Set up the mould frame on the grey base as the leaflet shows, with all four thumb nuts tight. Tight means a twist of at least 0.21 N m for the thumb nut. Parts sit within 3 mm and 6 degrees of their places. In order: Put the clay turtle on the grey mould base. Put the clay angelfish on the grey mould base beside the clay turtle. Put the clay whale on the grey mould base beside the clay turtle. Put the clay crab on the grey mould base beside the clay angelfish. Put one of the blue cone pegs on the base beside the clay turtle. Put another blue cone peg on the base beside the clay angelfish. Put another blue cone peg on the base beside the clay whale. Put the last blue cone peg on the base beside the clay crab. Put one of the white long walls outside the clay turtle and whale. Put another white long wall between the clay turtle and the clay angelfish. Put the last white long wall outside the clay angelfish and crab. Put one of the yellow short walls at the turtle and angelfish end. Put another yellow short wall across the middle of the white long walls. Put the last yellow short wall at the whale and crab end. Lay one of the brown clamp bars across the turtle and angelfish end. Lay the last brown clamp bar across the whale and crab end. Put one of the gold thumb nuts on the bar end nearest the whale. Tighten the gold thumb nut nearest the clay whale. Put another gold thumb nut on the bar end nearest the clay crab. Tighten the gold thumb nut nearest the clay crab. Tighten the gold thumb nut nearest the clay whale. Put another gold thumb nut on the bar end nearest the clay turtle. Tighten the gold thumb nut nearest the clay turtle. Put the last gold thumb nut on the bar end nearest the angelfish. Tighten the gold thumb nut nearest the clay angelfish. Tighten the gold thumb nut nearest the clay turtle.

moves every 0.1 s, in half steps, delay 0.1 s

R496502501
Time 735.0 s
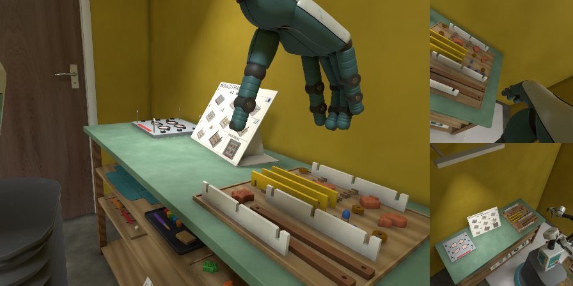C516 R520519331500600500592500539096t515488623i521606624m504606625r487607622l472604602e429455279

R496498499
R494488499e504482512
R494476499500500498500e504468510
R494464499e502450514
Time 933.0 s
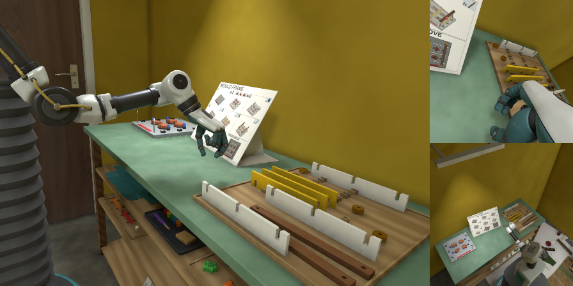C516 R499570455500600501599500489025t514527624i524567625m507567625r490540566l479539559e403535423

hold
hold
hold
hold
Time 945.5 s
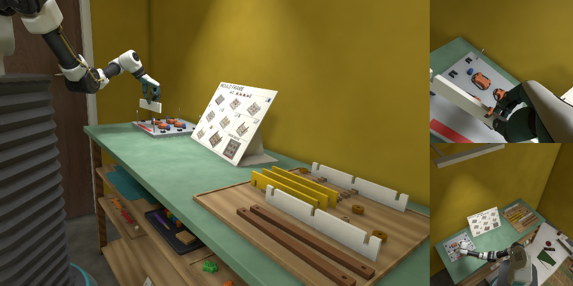C516 R422554605500600499582500557002t515539624i524556625m506556625r490543556l479538556e382525515

hold
hold
R503518495502500500500
R507536493504500499500
R511550490506500499500
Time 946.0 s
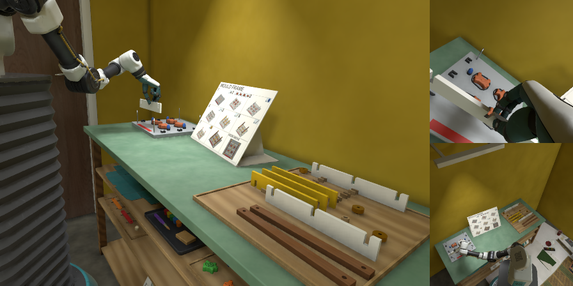C516 R423556605500600500583500557002t515539624i524556625m506556625r490543556l479538556e382526513

R513548492508498499500
R513550490508498499500
R511552490508500499500
R507546493
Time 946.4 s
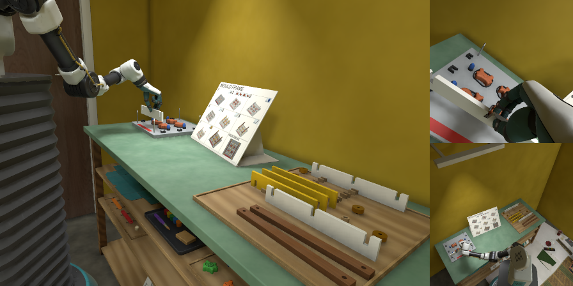C516 R425567603501600505582496557002t515539624i524556625m506556625r490543556l479538556e383530509

R505538495504500499500
R504522497
hold
hold
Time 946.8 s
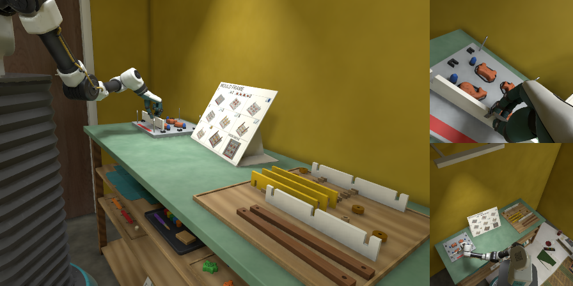C516 R426572603502600507582495557002t515539624i524556625m506556625r490543556l479538556e383531508

hold
R501502496
hold
R502506498
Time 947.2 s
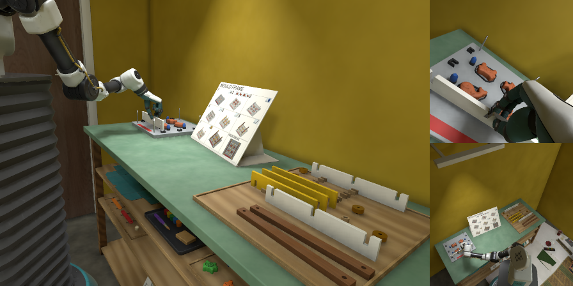C516 R426572603502600507582495557002t515539624i524556625m506556625r490543556l479538556e383531507

R502510498
R502514498
R502512498
R502512498
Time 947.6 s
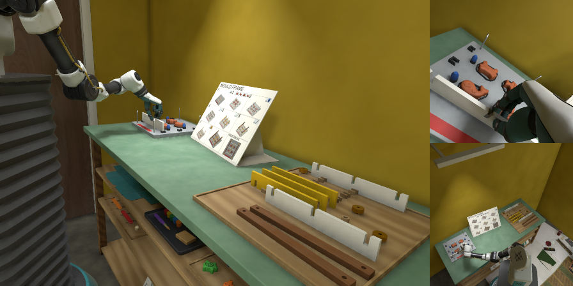C516 R425575603502600507582495557002t515539624i524556625m506556625r490543556l479538556e383531508

R501510496
R501506496
hold
R502502498
hold
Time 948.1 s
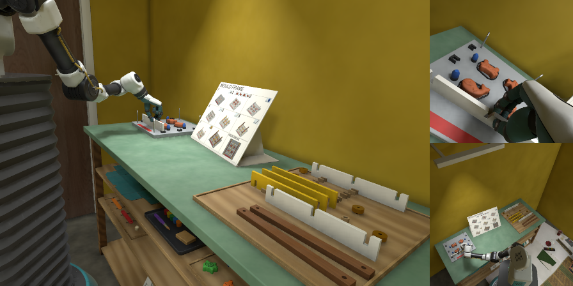C516 R425576603502600507582495557002t515538624i524556625m506556625r490543556l479538556e383531507

hold
Rt501512496i499494498m500494497l500499501
Rt501500500i500499500m500499500l500500501
Rt500498500i500502500m500502500l500501500
Rt500496500i500504500m500504500l500501499
Rt500495500i500506500m500506500r500499502l500500501
Rt500495500m500505500r500500504
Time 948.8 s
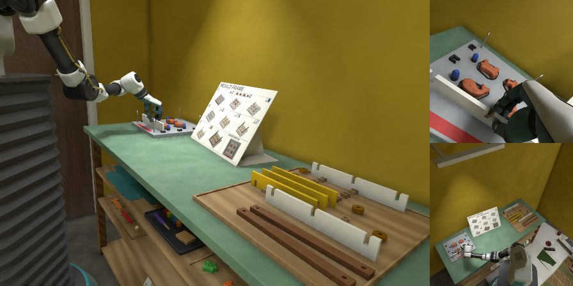C516 R425576603502600507582495557011t515534624i524560625m506560625r490543557l478539556e383531507

Rr500498506
Rr500499503l501500502
R501488496r500500502
R501466496r500500502
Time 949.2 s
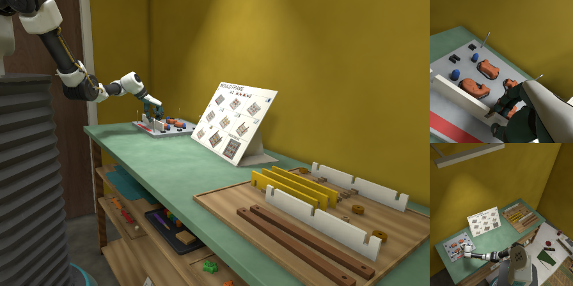C516 R425574603502600507582495557017t515531624i524563625m506563625r490542562l479538559e383531507

R502442489500496500500l500501501
R507426479498492500500r500500502
R515434455498484500500r500500502
R523452429496474503500
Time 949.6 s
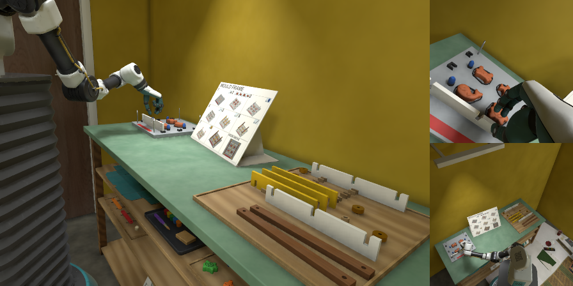C516 R426562600502600507579495561017t515531624i524563625m506563625r490542564l479539560e384533505

R528478410496468503500r500499501
R529490406496466501500
R525498415496468501500r500499501
R518498434496474501500
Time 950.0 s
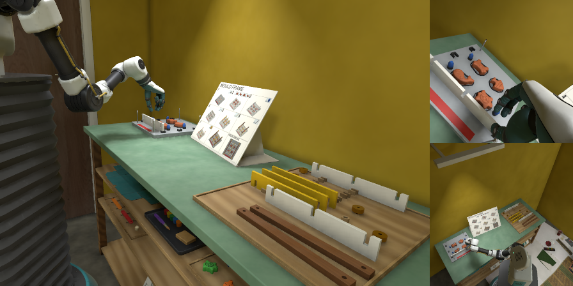C516 R431559581500600504561497579017t515531624i524563625m506563625r490540566l479539560e394540488

R511500458498484500500
R507502479
R503502493500498502500
hold
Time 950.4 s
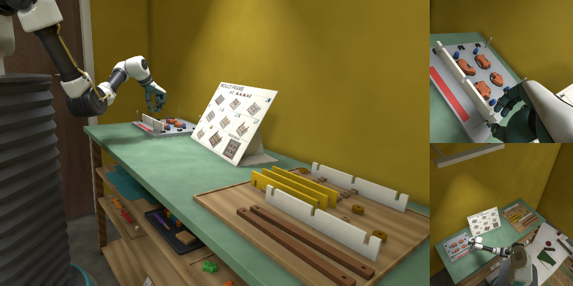C516 R432559577500600503557497582017t515531624i524563625m506563625r490540566l479539560e399541482

hold
hold
hold
R504502497
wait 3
B500498497
R504502497 B498494489
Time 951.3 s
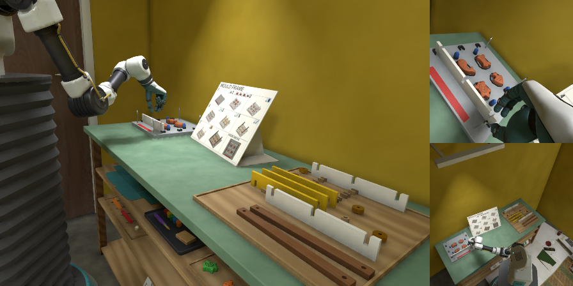C516 R433559577499600503557498582017t515531624i524563625m506563625r490540566l479539560e400540482

B496487476
B493480463
B491473451
B489468441
